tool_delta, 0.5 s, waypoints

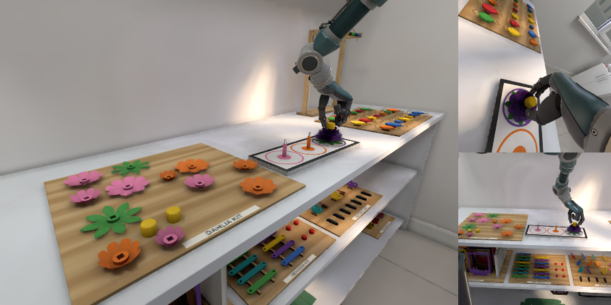R 331 181 761, 0 100 0, 97 0 24, 33, tips 15 23 124, 23 71 126, 6 71 126, -10 40 66, -21 39 59. Base. Camera 261, -1 35 94, 100 2 0

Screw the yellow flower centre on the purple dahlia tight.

R501500500500500432500t500500500i500500500m500500500r500500499l500500500 B500500500
